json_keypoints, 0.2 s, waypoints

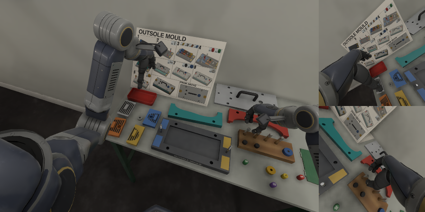R 538 -196 92, 0 0 -100, 92 39 0, 30, tips 15 24 125, 23 68 126, 7 69 125, -10 40 66, -21 39 60. L 516 225 236, 0 0 -100, -100 0 0, 96, tips 15 12 123, 21 -106 124, 4 -106 125, -13 -107 122, -28 -104 102. Base. Camera 106 26 607, 60 22 -77, 34 -94 0
{"right": {"points": [538.3, -196.5, 212.2, 514.9, -206.2, 92.2, 560.9, -186.8, 92.1], "thumb": [15.2, 24.0, 124.6], "index": [23.4, 68.5, 125.7], "middle": [6.6, 69.3, 125.4], "ring": [-9.9, 40.2, 66.2], "little": [-21.0, 39.4, 59.9]}, "left": {"points": [516.5, 225.4, 356.3, 458.3, 225.4, 236.4, 574.3, 225.4, 236.1], "thumb": [15.0, 12.0, 123.1], "index": [21.1, -105.7, 124.2], "middle": [4.0, -106.2, 125.3], "ring": [-12.5, -106.9, 121.5], "little": [-28.1, -104.4, 102.2]}, "base": [0.0, 0.0, 0.000]}

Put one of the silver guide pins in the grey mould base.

{"right": {"points": [538.3, -196.5, 212.3, 517.8, -205.0, 92.4, 558.0, -188.0, 92.3], "thumb": [15.2, 30.0, 123.6], "index": [23.4, 64.5, 124.7], "middle": [6.6, 64.3, 124.4], "ring": [-9.9, 40.2, 65.2], "little": [-21.0, 39.4, 58.9]}, "left": {"points": [516.2, 225.4, 356.3, 458.1, 225.4, 236.4, 574.1, 225.4, 236.3]}}
